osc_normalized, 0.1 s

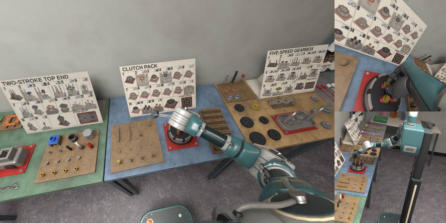R 505 -143 903, 1 1 -100, 93 -37 1, 1, tips 14 35 124, 16 57 125, 7 45 63, -10 43 56, -22 42 51. Base. Head -11 53. Camera 124 -19 1527, 59 -11 -80, -19 -98 0

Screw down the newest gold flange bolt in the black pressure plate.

[0.000, 0.000, 0.000, 0.009, -0.004, -0.300, 1.00, 0.000, 0.000, 0.000, 0.000, 0.000, 0.000, 0.000, 0.000, 0.000, 0.000, 0.000, 0.000, 0.000, 0.000, 0.000, 0.000, 0.000, 0.000, 0.000, 0.000]
